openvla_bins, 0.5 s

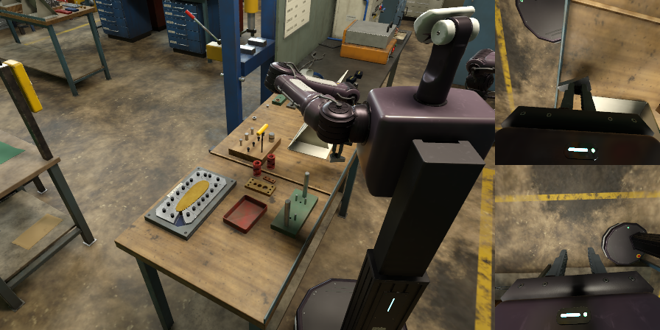R 897 -143 1339, 19 81 55, -44 57 -69, 40. L 382 -46 1424, 2 78 63, -91 -24 32, 12. Base. Camera 1826, -2 -77 -63

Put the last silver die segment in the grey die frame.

128 128 128 128 128 128 92 70 138 112 127 96 103 0 128 128 128
